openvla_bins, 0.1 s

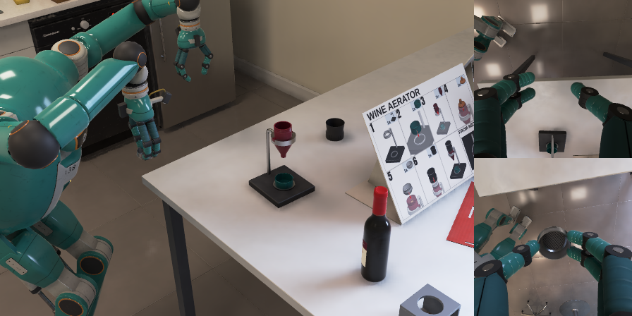R -222 -24 1429, 6 84 54, 54 43 -72, 34, tips 0 -26 145, 12 25 147, -12 25 146. L -130 -265 1846, 6 84 54, 84 -34 43, 46, tips 0 32 145, 12 -31 147, -12 -31 147. Base. Camera 979, -6 -84 -54

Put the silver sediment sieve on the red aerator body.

128 128 128 128 128 128 39 128 128 128 128 128 128 128 128 128 128 128 128 128 128 128 92 128 128 128 128 128 128 128 128 128 126 134 126
